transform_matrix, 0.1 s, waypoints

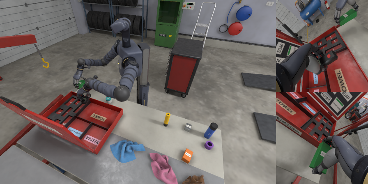R 529 -101 141, 0 0 -100, 63 77 0, 96, tips 15 -16 120, 22 106 123, 4 103 126, -12 103 122, -28 99 105. L 473 207 212, 0 -1 -100, -85 52 -1, 31, tips 15 -23 124, 21 -69 125, 4 -69 125, -12 -68 121, -27 -66 109. Base. Camera 297 1077 982, -23 -70 -67, -95 31 1
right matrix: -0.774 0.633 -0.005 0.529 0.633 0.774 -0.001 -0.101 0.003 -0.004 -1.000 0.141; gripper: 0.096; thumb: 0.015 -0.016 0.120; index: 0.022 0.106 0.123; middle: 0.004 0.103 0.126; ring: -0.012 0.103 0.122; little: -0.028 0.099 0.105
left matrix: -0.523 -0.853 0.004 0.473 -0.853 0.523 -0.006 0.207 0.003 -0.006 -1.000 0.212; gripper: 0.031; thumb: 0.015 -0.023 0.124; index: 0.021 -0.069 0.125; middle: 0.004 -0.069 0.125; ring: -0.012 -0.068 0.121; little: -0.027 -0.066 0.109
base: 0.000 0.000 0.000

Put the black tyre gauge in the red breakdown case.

right matrix: -0.754 0.657 0.002 0.599 0.657 0.754 0.001 -0.041 -0.001 0.002 -1.000 0.139; gripper: 0.090; thumb: 0.013 -0.007 0.123; index: 0.021 0.103 0.123; middle: 0.004 0.087 0.127; ring: -0.012 0.098 0.123; little: -0.028 0.100 0.104
left matrix: -0.519 -0.855 0.005 0.473 -0.855 0.518 -0.006 0.207 0.003 -0.007 -1.000 0.213; gripper: 0.016; thumb: 0.015 -0.042 0.119; index: 0.021 -0.058 0.122; middle: 0.005 -0.062 0.123; ring: -0.012 -0.065 0.122
base: 0.001 0.000 -0.001
